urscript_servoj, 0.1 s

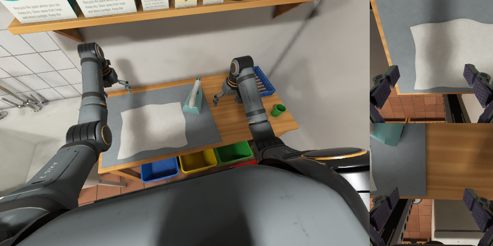R joints 17 21 98 22 -114 3, 488 -319 189, 0 0 -100, 0 -100 0, 106. L joints 50 0 54 0 -104 0, 641 216 220, 0 0 -100, 0 -100 0, 106. Torso joints 911. Camera 119 -15 760, 46 -11 -88, -22 -97 0
servoj([0.2949, 0.3719, 1.7137, 0.3920, -1.9960, 0.0567]) # right
rq_move(0) # right
servoj([0.8736, 0.0000, 0.9494, 0.0000, -1.8207, 0.0000]) # left
rq_move(0) # left
set_torso([0.911])

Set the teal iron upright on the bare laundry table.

servoj([0.2967, 0.3717, 1.7106, 0.3919, -1.9961, 0.0555]) # right
servoj([0.8735, -0.0003, 0.9492, -0.0007, -1.8216, 0.0001]) # left
